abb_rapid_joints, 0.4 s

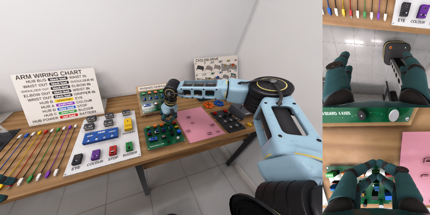R joints 106 46 -112 95 -88 72 -38, 540 -224 851, 16 -1 -99, -8 -100 0, 0, tips 19 -7 130, 19 7 130, -19 7 130, -19 -6 129. L joints 101 90 -75 125 -74 112 -52, 334 359 990, 0 0 -100, 0 -100 0, 112, tips 19 66 131, 19 -66 131, -19 -66 131, -19 66 131. Torso joints 592. Base. Camera 132 -30 1303, 72 -27 -63, -35 -94 0
T_ROB_R: MoveAbsJ [105.6,46.3,-112.4,95.1,-87.7,72.2,-37.6], vmax, fine, tool0;
T_ROB_R: g_MoveTo 0.0;
T_ROB_R: Set_thumb [18.5,-6.6,130.0];
T_ROB_R: Set_index [18.6,6.6,130.1];
T_ROB_R: Set_middle [-18.6,7.0,129.8];
T_ROB_R: Set_ring [-18.6,-6.1,129.4];
T_ROB_L: MoveAbsJ [101.2,90.1,-74.6,125.1,-73.9,111.6,-51.9], vmax, fine, tool0;
T_ROB_L: g_MoveTo 111.7;
T_ROB_L: Set_thumb [18.6,66.1,131.0];
T_ROB_L: Set_index [18.6,-66.1,131.0];
T_ROB_L: Set_middle [-18.6,-66.1,131.0];
T_ROB_L: Set_ring [-18.6,66.1,131.0];
Set_torso [591.6];
Set_base [0.0,0.0,0.0];

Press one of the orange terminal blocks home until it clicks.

T_ROB_R: MoveAbsJ [105.4,41.9,-111.0,94.6,-87.7,72.7,-33.5], vmax, fine, tool0;
T_ROB_R: Set_thumb [18.5,-5.4,129.6];
T_ROB_R: Set_index [18.6,3.4,128.7];
T_ROB_R: Set_middle [-18.6,4.0,129.4];
T_ROB_R: Set_ring [-18.6,-2.7,129.0];
T_ROB_L: MoveAbsJ [101.2,90.2,-74.5,125.3,-73.8,111.6,-51.9], vmax, fine, tool0;
